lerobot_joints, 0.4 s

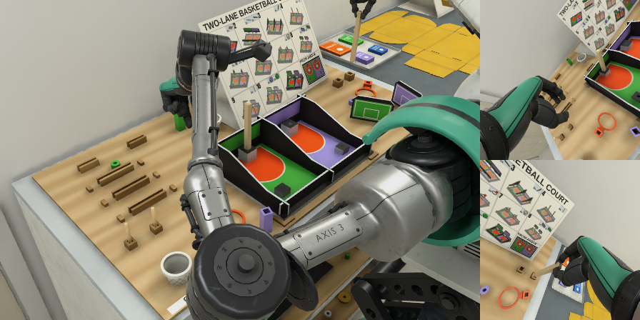R joints 88 71 -63 85 77 -71 12, 579 -442 230, 2 -1 -100, 100 -1 2, 0, tips 15 35 123, 17 53 125, 6 45 63, -10 43 56, -22 42 51. L joints 77 84 -50 124 87 -73 21, 445 280 243, 0 0 -100, -94 34 -1, 24, tips 15 -27 124, 24 -67 125, 6 -66 125, -10 -40 66, -22 -40 59. Torso joints 259. Base. Camera -109 700 707, 57 -54 -62, -69 -72 0
{"right_j1.pos": 87.7, "right_j2.pos": 71.5, "right_j3.pos": -63.4, "right_j4.pos": 84.8, "right_j5.pos": 76.8, "right_j6.pos": -71.2, "right_j7.pos": 12.3, "right_grip.pos": 0, "right_thumb_x.pos": 15.3, "right_thumb_y.pos": 35.0, "right_thumb_z.pos": 123.3, "right_index_x.pos": 16.7, "right_index_y.pos": 53.5, "right_index_z.pos": 124.8, "right_middle_x.pos": 6.2, "right_middle_y.pos": 45.0, "right_middle_z.pos": 62.6, "right_ring_x.pos": -9.7, "right_ring_y.pos": 43.2, "right_ring_z.pos": 55.5, "right_little_x.pos": -21.9, "right_little_y.pos": 41.8, "right_little_z.pos": 50.9, "left_j1.pos": 77.3, "left_j2.pos": 84.2, "left_j3.pos": -50.3, "left_j4.pos": 123.9, "left_j5.pos": 87.4, "left_j6.pos": -73.3, "left_j7.pos": 20.7, "left_grip.pos": 25, "left_thumb_x.pos": 15.5, "left_thumb_y.pos": -27.0, "left_thumb_z.pos": 124.3, "left_index_x.pos": 23.8, "left_index_y.pos": -66.5, "left_index_z.pos": 125.5, "left_middle_x.pos": 6.4, "left_middle_y.pos": -66.4, "left_middle_z.pos": 125.5, "left_ring_x.pos": -9.7, "left_ring_y.pos": -40.5, "left_ring_z.pos": 66.2, "left_little_x.pos": -21.6, "left_little_y.pos": -39.5, "left_little_z.pos": 59.3, "t1.pos": 259.3, "forward.pos": 0.0, "left.pos": 0.0, "turn_left.pos": 0.0}

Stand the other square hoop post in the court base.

{"right_j1.pos": 92.4, "right_j2.pos": 70.5, "right_j3.pos": -65.0, "right_j4.pos": 94.0, "right_j5.pos": 74.1, "right_j6.pos": -76.3, "right_j7.pos": 22.7, "right_grip.pos": 0, "right_thumb_x.pos": 17.0, "right_thumb_y.pos": 46.6, "right_thumb_z.pos": 119.5, "right_index_x.pos": 18.5, "right_index_y.pos": 42.1, "right_index_z.pos": 120.3, "right_middle_x.pos": 6.2, "right_middle_y.pos": 44.9, "right_middle_z.pos": 62.4, "right_ring_x.pos": -9.8, "right_ring_y.pos": 43.4, "right_ring_z.pos": 55.3, "right_little_x.pos": -21.4, "right_little_y.pos": 41.1, "right_little_z.pos": 51.0, "left_j1.pos": 77.4, "left_j2.pos": 84.2, "left_j3.pos": -50.3, "left_j4.pos": 123.9, "left_j5.pos": 87.4, "left_j6.pos": -73.3, "left_j7.pos": 20.7, "left_grip.pos": 26, "left_thumb_x.pos": 15.3, "left_thumb_y.pos": -26.7, "left_thumb_z.pos": 124.2, "left_index_x.pos": 23.8, "left_index_y.pos": -66.4, "left_index_z.pos": 125.4, "left_middle_x.pos": 6.5, "left_middle_y.pos": -65.9, "left_middle_z.pos": 125.5, "left_ring_x.pos": -9.7, "left_ring_y.pos": -40.5, "left_ring_z.pos": 66.3, "left_little_x.pos": -20.7, "left_little_y.pos": -39.5, "left_little_z.pos": 58.9, "t1.pos": 258.9, "forward.pos": 0.0, "left.pos": -0.2, "turn_left.pos": 0.0}
